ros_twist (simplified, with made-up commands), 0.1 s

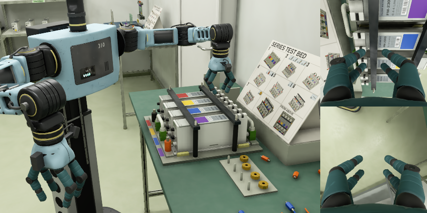R 497 -476 200, 0 0 -100, 97 26 0, 45, tips 19 -30 131, 19 31 131, -19 30 131, -19 -31 131. L 480 307 197, -1 3 -100, -67 -74 -1, 33, tips 19 25 131, 19 -25 131, -19 -25 132, -19 25 131. Base. Camera 1034 -812 645, -56 73 -39, 80 59 -3

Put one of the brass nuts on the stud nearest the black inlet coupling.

right_twist: {linear: {x: -0.001, y: -0.006, z: 0.000}, angular: {x: 0.00, y: 0.00, z: 0.00}}
right_gripper: {position: 0.045}
right_thumb: {thumb_x: 0.000, thumb_y: 0.000, thumb_z: 0.000}
right_index: {index_x: 0.000, index_y: 0.000, index_z: 0.000}
right_middle: {middle_x: 0.000, middle_y: 0.000, middle_z: 0.000}
right_ring: {ring_x: 0.000, ring_y: 0.000, ring_z: 0.000}
left_twist: {linear: {x: 0.000, y: -0.004, z: 0.001}, angular: {x: 0.00, y: 0.00, z: 0.00}}
left_gripper: {position: 0.034}
left_thumb: {thumb_x: 0.000, thumb_y: 0.000, thumb_z: 0.000}
left_index: {index_x: 0.000, index_y: 0.000, index_z: 0.000}
left_middle: {middle_x: 0.000, middle_y: 0.000, middle_z: 0.000}
left_ring: {ring_x: 0.000, ring_y: 0.000, ring_z: 0.000}
cmd_vel: {linear: {x: 0.000, y: 0.000}, angular: {z: 0.26}}
